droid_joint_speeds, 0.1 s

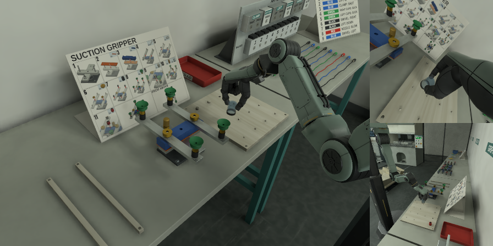R joints 94 16 99 17 -82 -28, 115 -571 94, -1 1 -100, 44 -90 -1, 12, tips 20 34 148, 21 78 150, 8 53 82, -13 49 73. Torso joints 749. Base. Camera 611 143 669, -32 -71 -62, -93 36 6

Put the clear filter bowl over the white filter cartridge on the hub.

[-0.27, 0.06, 0.24, 0.22, -0.41, -0.22, 1.00, 0.000, 0.000, 0.000, 0.003, -0.013, 0.001, 0.000, 0.001, -0.019, 0.000, 0.005, -0.015, 0.000, 0.000, 0.000, 0.00]
